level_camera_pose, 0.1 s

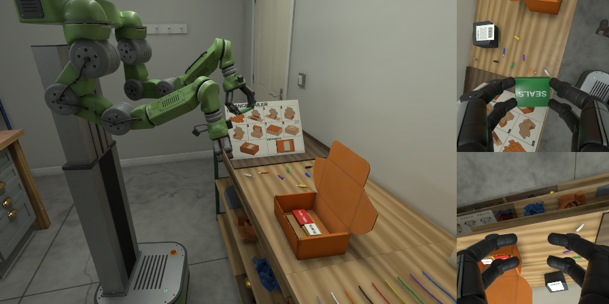R -12 405 840, 26 97 1, -3 0 100, 39, tips 19 -28 131, 18 28 131, -18 28 131, -18 -28 130. L 60 283 1052, 35 93 -13, -88 28 -40, 48, tips 19 31 146, 18 -33 146, -18 -32 146, -18 32 146. Base. Camera 1464, -1 42 91, 100 2 0
R497601460526597501497500600039t500500500i500500500m500500500r500500500 L515571513535593487412528460048t500500500i500500500m500500500r500500500 B500500500

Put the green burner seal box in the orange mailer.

R497601460526597501496500600040i500501500 L515571513535593487413528460033t500481495i500527493m500526493r500475493 B516456507
